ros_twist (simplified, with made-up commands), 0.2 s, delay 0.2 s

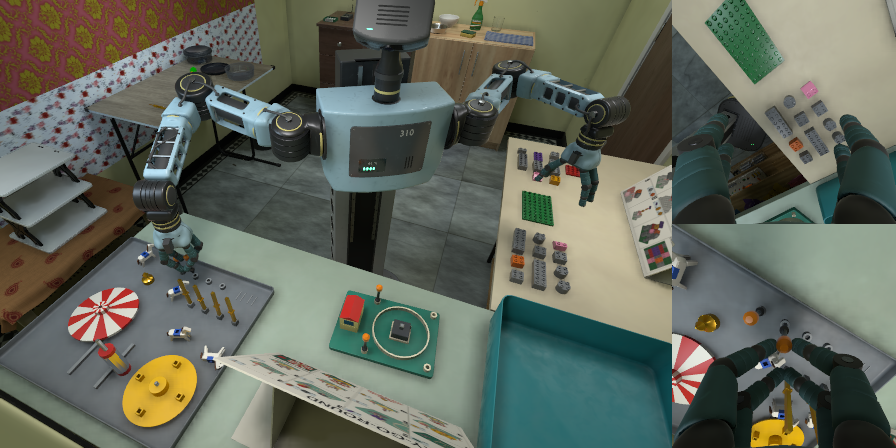R 191 -538 874, 0 0 -100, 3 100 0, 12, tips 18 -13 130, 19 14 130, -19 6 131, -19 -6 131. L 168 504 977, 0 -1 -100, 92 39 0, 112, tips 19 66 131, 19 -66 131, -19 -66 131, -19 66 131. Base. Camera 838 -254 1575, -72 12 -69, 16 99 1

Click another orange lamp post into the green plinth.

right_twist: {linear: {x: 0.007, y: 0.012, z: 0.019}, angular: {x: 0.00, y: 0.00, z: 0.00}}
right_gripper: {position: 0.000}
right_thumb: {thumb_x: 0.000, thumb_y: 0.000, thumb_z: 0.000}
right_index: {index_x: 0.000, index_y: 0.000, index_z: 0.000}
right_middle: {middle_x: 0.000, middle_y: 0.000, middle_z: 0.000}
right_ring: {ring_x: 0.000, ring_y: 0.000, ring_z: 0.000}
left_twist: {linear: {x: 0.000, y: 0.000, z: 0.000}, angular: {x: 0.00, y: 0.00, z: 0.00}}
left_gripper: {position: 0.112}
left_thumb: {thumb_x: 0.000, thumb_y: 0.000, thumb_z: 0.000}
left_index: {index_x: 0.000, index_y: 0.000, index_z: 0.000}
left_middle: {middle_x: 0.000, middle_y: 0.000, middle_z: 0.000}
left_ring: {ring_x: 0.000, ring_y: 0.000, ring_z: 0.000}
cmd_vel: {linear: {x: 0.000, y: 0.000}, angular: {z: 0.00}}
